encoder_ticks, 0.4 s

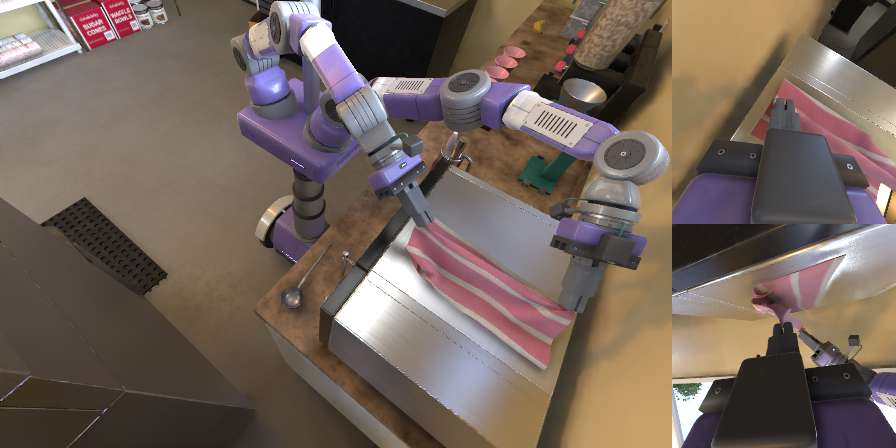R joints -75 70 -18 49 39 29 144, 282 536 367, 15 83 -54, -98 17 0, 2. L joints -80 -45 -96 36 -38 68 -41, 284 797 385, 67 28 -69, 38 -93 0, 2. Torso joints 361. Camera 648 576 825, -46 -29 -84, -61 79 6
1190,2840,1844,2606,2490,2375,3685,2,1134,1535,952,2453,1617,2823,1581,2,361

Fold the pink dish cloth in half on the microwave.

1190,2839,1836,2595,2489,2380,3696,5,1122,1538,952,2441,1616,2827,1587,3,361
